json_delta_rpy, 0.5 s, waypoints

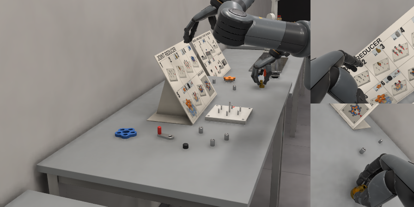R 356 -452 850, 0 0 -100, 94 34 0, 14, tips 17 31 124, 25 62 125, 6 62 125, -13 40 66. L 503 51 1134, 0 0 -100, -100 0 0, 96, tips 17 13 122, 29 -106 123, 6 -107 125, -18 -107 121. Camera 48 1517 1373, 39 -87 -31, -91 -40 -3

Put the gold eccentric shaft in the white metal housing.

{"right": {"position": {"x": 0.3, "y": 0.0, "z": -0.1}, "grip": 0.00, "thumb": {"thumb_x": 1.3, "thumb_y": 12.9, "thumb_z": -3.5}, "index": {"index_x": -0.3, "index_y": -8.5, "index_z": -2.0}, "middle": {"middle_x": 0.0, "middle_y": -6.9, "middle_z": -2.0}, "ring": {"ring_x": 0.0, "ring_y": 0.0, "ring_z": -2.0}}, "left": {"position": {"x": -0.1, "y": 0.0, "z": 0.0}}}
